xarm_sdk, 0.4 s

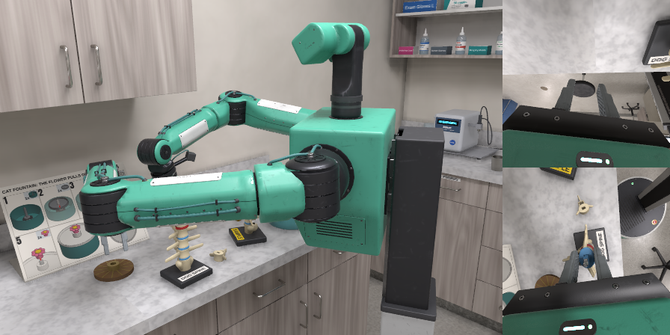R 517 33 208, -13 -32 -94, -92 40 0, 26. L 623 205 155, -34 31 -89, -67 -74 0, 38. Base. Camera -117 1036 679, 36 -89 -28, -93 -37 -3
right.set_servo_cartesian([517.4, 33.0, 208.0, -179.8, -20.3, -113.4])
right.set_gripper_position(198)
left.set_servo_cartesian([622.7, 205.3, 154.8, 180.0, 27.1, -42.4])
left.set_gripper_position(291)
base.move(0.0, 0.0, 0.0)

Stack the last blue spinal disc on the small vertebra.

right.set_servo_cartesian([517.1, 33.6, 208.2, -179.7, -20.3, -113.4])
right.set_gripper_position(314)
left.set_servo_cartesian([622.4, 205.1, 155.2, 180.1, 27.2, -42.4])
base.move(0.0, -0.1, 0.0)
